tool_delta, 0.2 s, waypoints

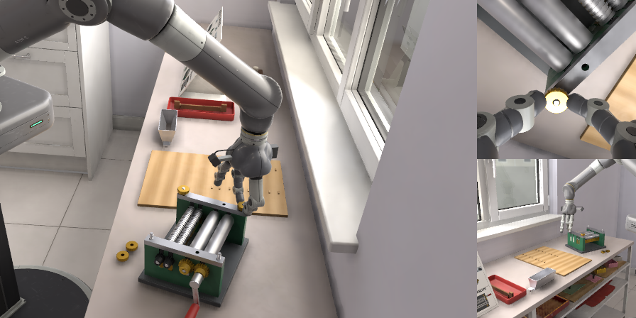R 87 711 915, 0 100 0, -38 0 93, 21, tips 0 -24 175, 30 99 174, 0 21 178, -30 99 175. Base. Camera 858, 6 54 84, 99 -10 0

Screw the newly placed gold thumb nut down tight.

R500500499500499551485t500521491i500496502m500466484r500498501
